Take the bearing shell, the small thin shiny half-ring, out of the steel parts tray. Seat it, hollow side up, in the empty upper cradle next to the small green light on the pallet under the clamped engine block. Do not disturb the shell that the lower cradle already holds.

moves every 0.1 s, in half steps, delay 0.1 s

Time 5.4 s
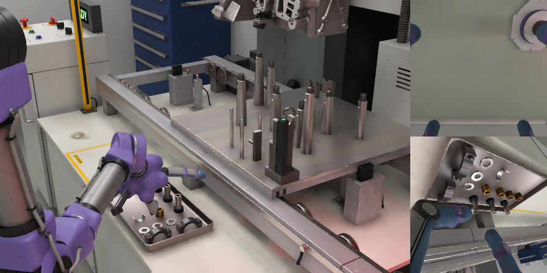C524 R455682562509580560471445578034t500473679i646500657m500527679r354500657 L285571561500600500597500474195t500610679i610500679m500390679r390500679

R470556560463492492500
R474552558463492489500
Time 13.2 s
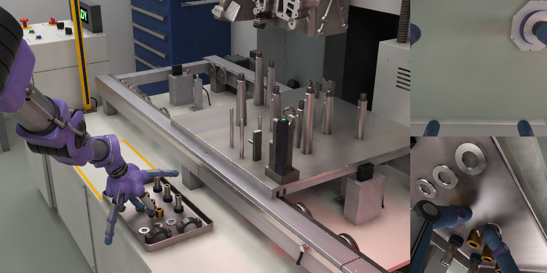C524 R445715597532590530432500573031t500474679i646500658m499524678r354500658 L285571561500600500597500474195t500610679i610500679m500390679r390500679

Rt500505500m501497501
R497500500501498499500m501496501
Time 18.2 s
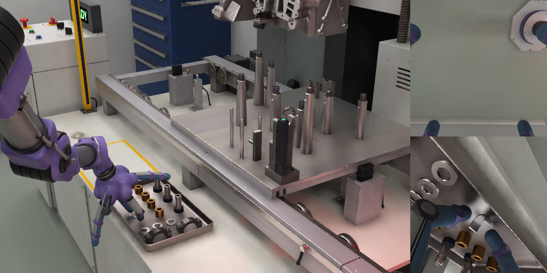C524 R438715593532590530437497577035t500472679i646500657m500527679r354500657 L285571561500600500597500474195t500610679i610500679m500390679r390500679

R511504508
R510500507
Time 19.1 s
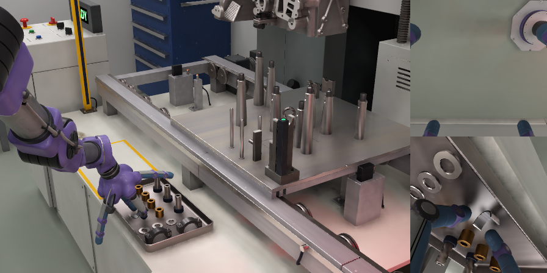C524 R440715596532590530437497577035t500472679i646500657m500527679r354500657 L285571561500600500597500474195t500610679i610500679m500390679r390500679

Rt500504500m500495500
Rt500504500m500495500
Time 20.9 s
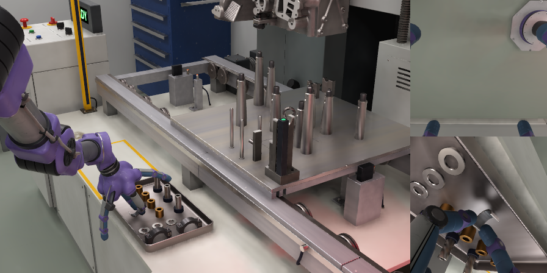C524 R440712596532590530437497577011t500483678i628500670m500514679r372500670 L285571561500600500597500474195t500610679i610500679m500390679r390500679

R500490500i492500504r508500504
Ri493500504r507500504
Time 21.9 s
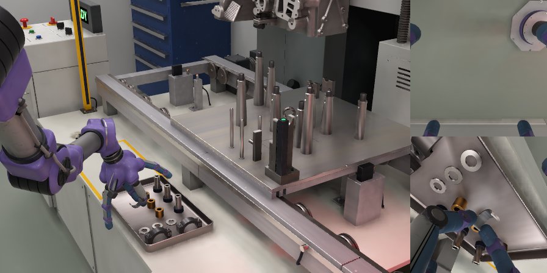C524 R443701591527593526437497578011t500483678i616500677m500514679r384500677 L285571561500600500597500474195t500610679i610500679m500390679r390500679

R539412454496502501500
R542414454497504497500
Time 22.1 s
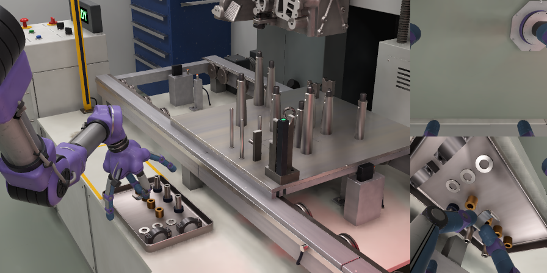C524 R447691586525594524438496578011t500483678i616500677m500514679r384500677 L285571561500600500597500474195t500610679i610500679m500390679r390500679

R545414457499504496500
R546416456503504494500
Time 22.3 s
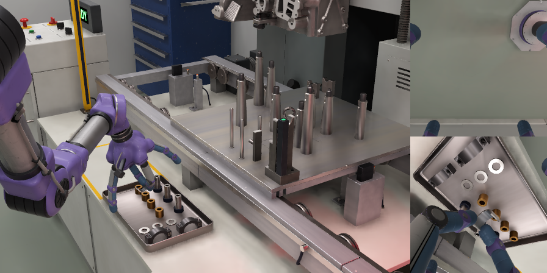C524 R451682582526594524439497579011t500483678i616500677m500514679r384500677 L285571561500600500597500474195t500610679i610500679m500390679r390500679

R550416457504504490500
R552418458503506491500
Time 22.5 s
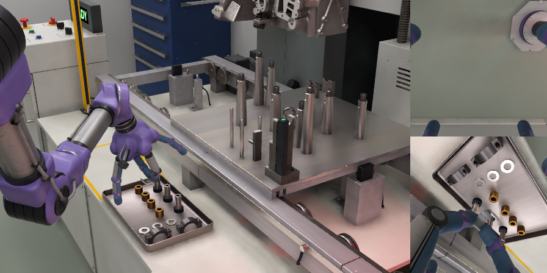C524 R456673577528593525440497580011t500483678i616500677m500514679r384500677 L285571561500600500597500474195t500610679i610500679m500390679r390500679

R555418461501506493500
R560420461
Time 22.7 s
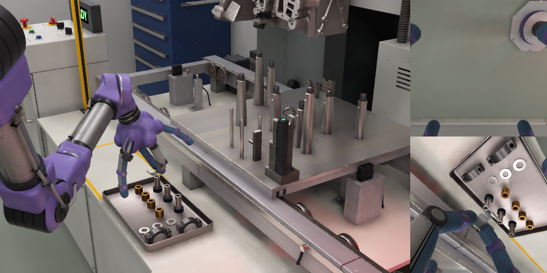C524 R461664572531591526441497581011t500483678i616500677m500514679r384500677 L285571561500600500597500474195t500610679i610500679m500390679r390500679

R562422462499504499500
R566422467497504500500
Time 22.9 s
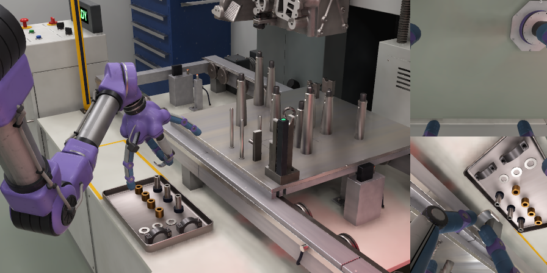C524 R467655568533591526442498581011t500483678i616500677m500514679r384500677 L285571561500600500597500474195t500610679i610500679m500390679r390500679

R569422469497504500500
R573426471
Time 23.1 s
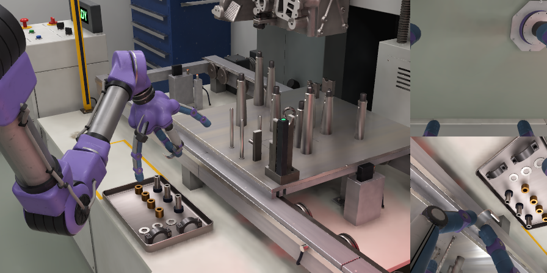C524 R474647565534591525443498582011t500483678i616500677m500514679r384500677 L285571561500600500597500474195t500610679i610500679m500390679r390500679

R579430473499504501500
R583432478497504503500
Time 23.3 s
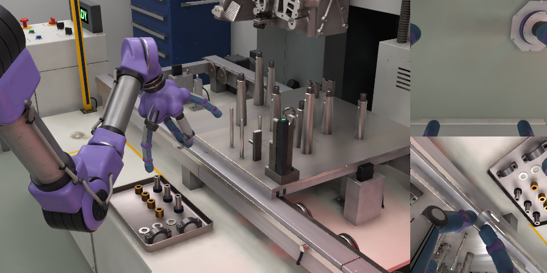C524 R482639561534591525444498583011t500483678i616500677m500514679r384500677 L285571561500600500597500474195t500610679i610500679m500390679r390500679

R586436480496504501500
R589442486497504500500
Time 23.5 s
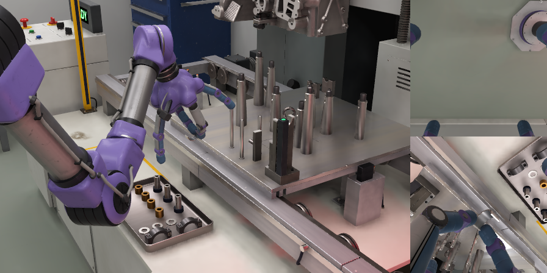C524 R490632559533591524445498584011t500483678i616500677m500514679r384500677 L285571561500600500597500474195t500610679i610500679m500390679r390500679

R593446490
R596452496499504501500
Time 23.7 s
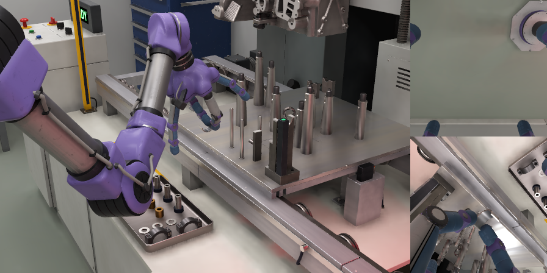C524 R500626557534591522446499584011t500483678i616500677m500514679r384500677 L285571561500600500597500474195t500610679i610500679m500390679r390500679

R599460501499504501500
R599470510
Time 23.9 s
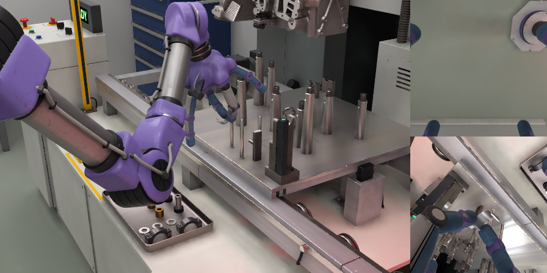C524 R510620557534592522447499585011t500483678i616500677m500514679r384500677 L285571561500600500597500474195t500610679i610500679m500390679r390500679

R601478514499504499500
R596488521
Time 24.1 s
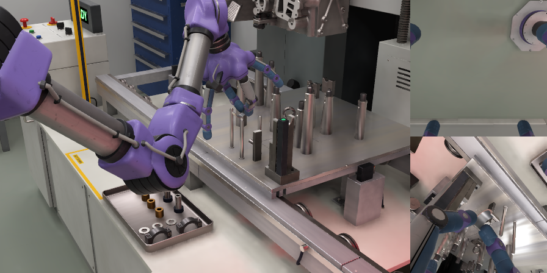C524 R521617558533592521448500585011t500483678i616500677m500514679r384500677 L285571561500600500597500474195t500610679i610500679m500390679r390500679

R591496527
R577504527
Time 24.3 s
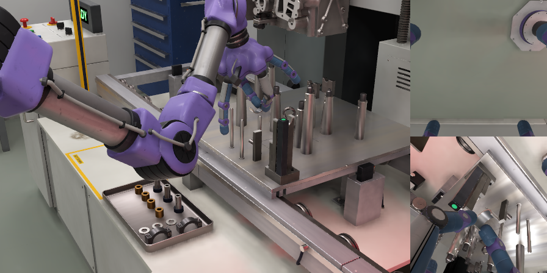C524 R531616560533592519449500586011t500483678i616500677m500514679r384500677 L285571561500600500597500474195t500610679i610500679m500390679r390500679

R561506526
R544508523
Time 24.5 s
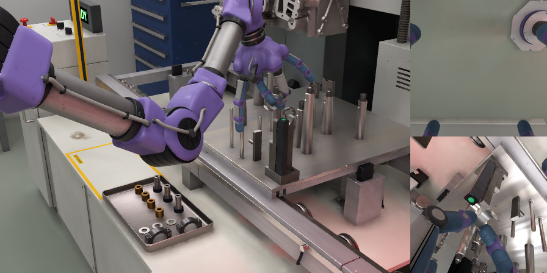C524 R540616563533593519449500586011t500483678i616500677m500514679r384500677 L285571561500600500597500474195t500610679i610500679m500390679r390500679

R530508518
R514506508
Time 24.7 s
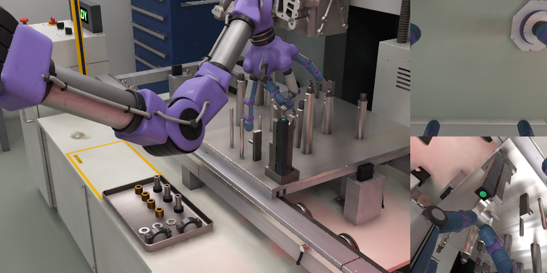C524 R545617565533592519449500586011t500483678i616500677m500514679r384500677 L285571561500600500597500474195t500610679i610500679m500390679r390500679

hold
R499502501
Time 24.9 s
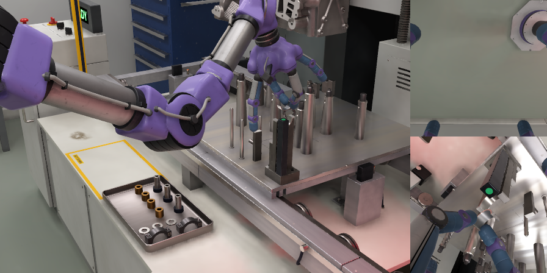C524 R547617566533592519449500586011t500483678i616500677m500514679r384500677 L285571561500600500597500474195t500610679i610500679m500390679r390500679

hold
R499502501
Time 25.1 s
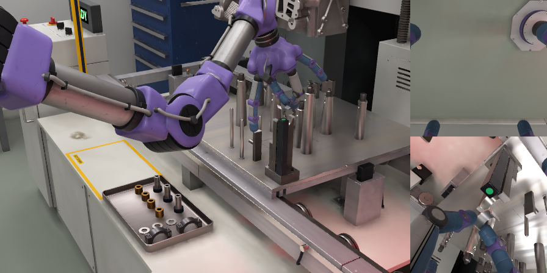C524 R547617566534592520449500586011t500483678i616500677m500514679r384500677 L285571561500600500597500474195t500610679i610500679m500390679r390500679

R500510500
R501518501
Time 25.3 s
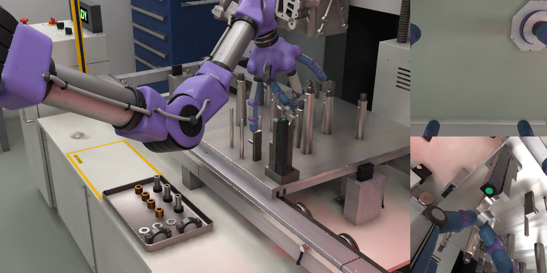C524 R547617567534592520449500586011t500483678i616500677m500514679r384500677 L285571561500600500597500474195t500610679i610500679m500390679r390500679

R501526501500498500500
R500530500
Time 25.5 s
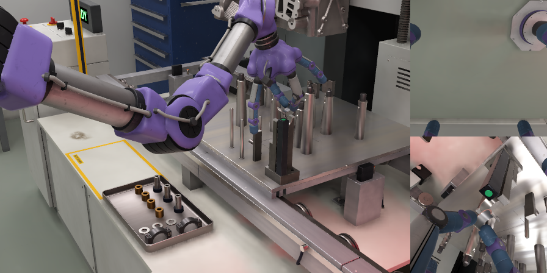C524 R547619567534592520449500586011t500483678i616500677m500514679r384500677 L285571561500600500597500474195t500610679i610500679m500390679r390500679

R500532500
R500528500
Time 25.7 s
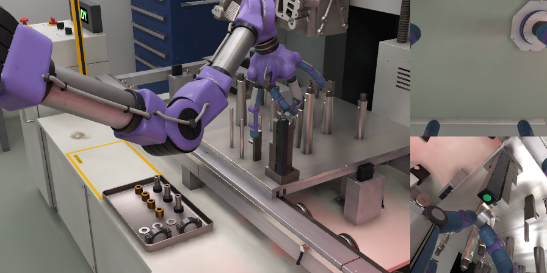C524 R547622567534592520449500586011t500483678i616500677m500514679r384500677 L285571561500600500597500474195t500610679i610500679m500390679r390500679

R497524500
R499518499
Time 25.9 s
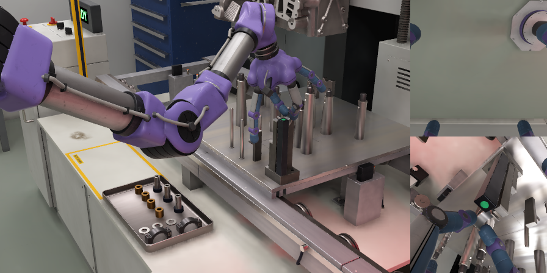C524 R548626567534592520449500586011t500483678i616500677m500514679r384500677 L285571561500600500597500474195t500610679i610500679m500390679r390500679

R500514500
R500510500
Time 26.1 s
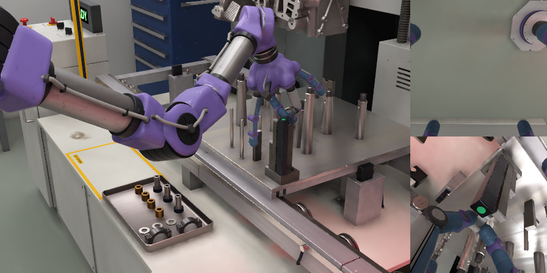C524 R547628567534592520449500586011t500483678i616500677m500514679r384500677 L285571561500600500597500474195t500610679i610500679m500390679r390500679

hold
hold
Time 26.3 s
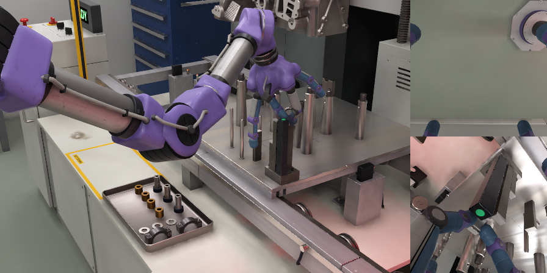C524 R547629567534592520449500586011t500483678i616500677m500514679r384500677 L285571561500600500597500474195t500610679i610500679m500390679r390500679

hold
Rt500503498m500496498
Rt500501500m500499500
